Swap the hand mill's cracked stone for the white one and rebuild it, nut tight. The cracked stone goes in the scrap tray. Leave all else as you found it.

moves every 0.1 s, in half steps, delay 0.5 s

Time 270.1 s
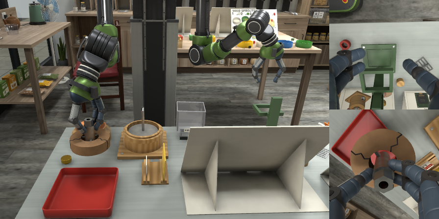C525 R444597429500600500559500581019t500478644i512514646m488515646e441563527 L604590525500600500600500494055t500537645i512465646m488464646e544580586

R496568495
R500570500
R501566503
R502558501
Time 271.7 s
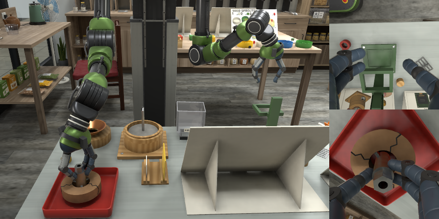C525 R437628418500600500562500579019t500478645i512514646m488515646e439554516 L604590525500600500600500494055t500537645i512465646m488464646e544580586

hold
R499492502
R499496502
R498498503
R498500503
R498500503
R500502504
R501500503
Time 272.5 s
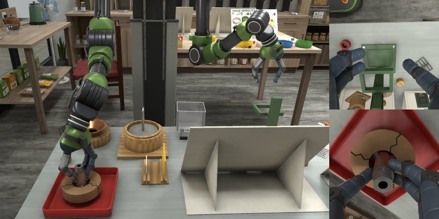C525 R438628418500600500562500579019t500478645i512514646m488515646e439554517 L604590525500600500600500494055t500537645i512465646m488464646e544580586

R501500503
R502500501
R501500503
R501500503
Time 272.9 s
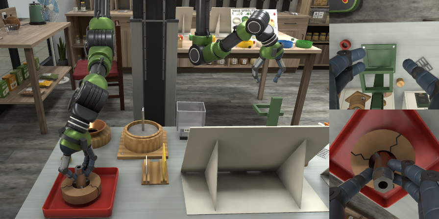C525 R437630418500600500562500579019t500478645i512514646m488515646e439554516 L604590525500600500600500494055t500537645i512465646m488464646e544580586

R501498503
R501498503
R501498503
R499498502
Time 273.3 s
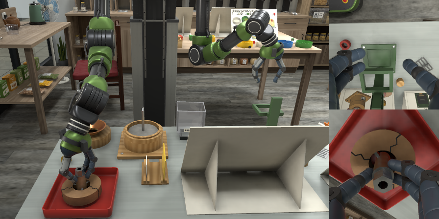C525 R437631418500600500562500579019t500478645i512514646m488515646e439553516 L604590525500600500600500494055t500537645i512465646m488464646e544580586

R499500502
R498500503i500478490m500474486
R500504504
R500506504
